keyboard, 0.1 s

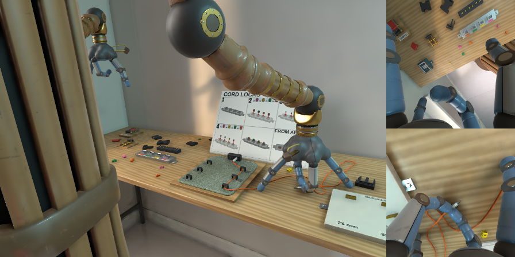R 318 415 682, 0 100 0, 7 0 100, 0, tips 0 -9 163, 133 0 167, 0 9 163, -135 0 167. L -400 75 1118, 0 100 0, 93 0 -36, 195, tips 0 110 179, 144 0 159, 0 -110 179, 26 0 114. Base. Camera 419, -2 27 96, 100 8 0

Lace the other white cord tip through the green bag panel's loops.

-
